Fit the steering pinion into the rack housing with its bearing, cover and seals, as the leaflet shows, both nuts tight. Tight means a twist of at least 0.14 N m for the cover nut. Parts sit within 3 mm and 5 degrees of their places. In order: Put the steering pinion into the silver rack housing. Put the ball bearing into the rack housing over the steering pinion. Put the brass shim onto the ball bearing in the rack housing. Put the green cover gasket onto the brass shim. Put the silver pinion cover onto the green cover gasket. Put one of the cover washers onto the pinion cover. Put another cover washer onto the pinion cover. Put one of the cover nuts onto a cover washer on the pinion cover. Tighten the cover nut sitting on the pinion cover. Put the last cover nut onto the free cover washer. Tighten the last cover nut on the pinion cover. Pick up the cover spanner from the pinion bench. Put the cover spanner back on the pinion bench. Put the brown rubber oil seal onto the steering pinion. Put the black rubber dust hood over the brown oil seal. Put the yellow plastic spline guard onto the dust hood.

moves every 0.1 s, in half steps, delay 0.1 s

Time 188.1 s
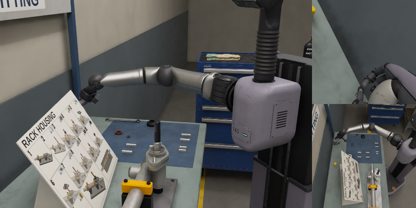C518 R414631577501600500401501488004t515526590i516549591m505538555r492535549e511583583

R539424465500482500500
R551430450500474500500
R560436439500468500500
R564440434500464500500
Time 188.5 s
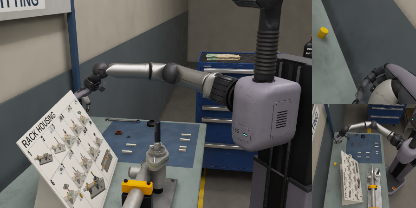C518 R422618570500600501403500476004t515526590i516549591m505538555r492535549e517581588

R568442432500462500500
R569446430500462498500
R569446428500460498500
R569446426500460498500
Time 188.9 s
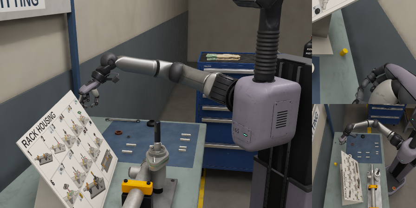C518 R434608558500600501411500454004t515526590i516549591m505538555r492535549e522581593

R571444424500462498500
R571444426498462498500
R569446428498462498500
R565448430498460500500
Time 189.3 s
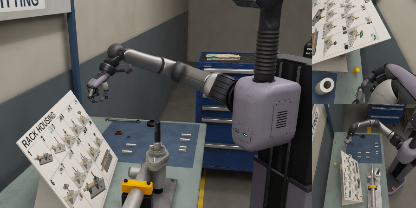C518 R447598545500600501424501434004t515526590i516549591m505538555r492535549e524581594

R561450429500460500500
R555460425500460498500
R549468420500460498500
R542480415500460498500t500504499r500501499
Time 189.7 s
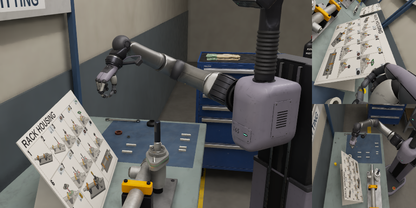C518 R458590532499600501443501418004t515526590i516549591m505538555r492535549e523579593

R536486415500460500500
R532490413500458500500
R530492412498458500500e463484467
R528492412498458500500
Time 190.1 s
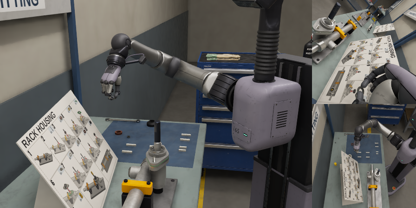C518 R464587517499600501466501406004t515526591i516549591m505538555r492536548e517575588

R526492414500460500500
R526490416500460500500
R527490418500460500500
R530492416500460500500
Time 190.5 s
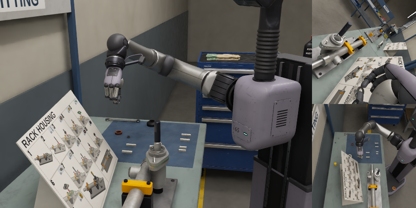C518 R469586502499600501492501400004t515526591i516549591m505538555r492536548e510571580

R532492415500460500500
R532492413500458500500e462488434
R530492412498458500500
R528490412498460500500
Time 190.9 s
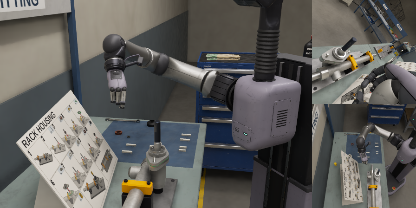C518 R474585487499600501518501402004t515526591i516549591m505538555r492536548e503568569

R530490414500460500500
R532490415500460500500
R536494417500460500500
R543504424500460500500e483500424
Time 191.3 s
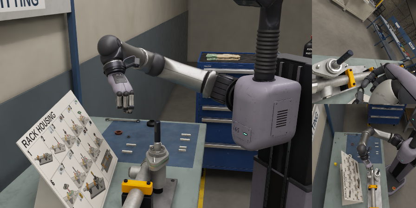C518 R480583471499600501542501409004t515526591i516549591m505538555r492536548e497565555

R554518431500458500500
R566532438500458500500
R571544444498460500500
R566550454498466500500
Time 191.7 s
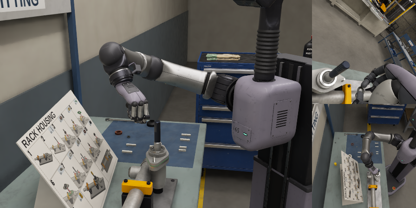C518 R489587459499600500565501424004t515526591i516549591m505538555r492536548e495565542

R556554463500472500500
R538556475500482500500
R523560486500490500500e493530491
R510556495
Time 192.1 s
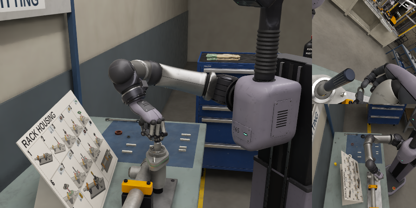C518 R498597453499600500576501435004t515526591i516549591m505538555r492536548e494568536

R504550498
R500538498
R500526498
hold
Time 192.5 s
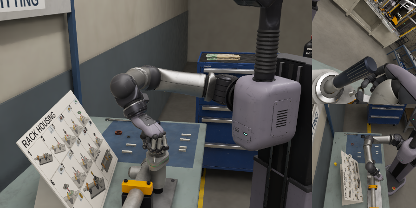C518 R499606453499600500577500436004t515526591i516549591m505538555r492536548e493573536

hold
R502500500
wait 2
R504500500
R506502505
R504504504
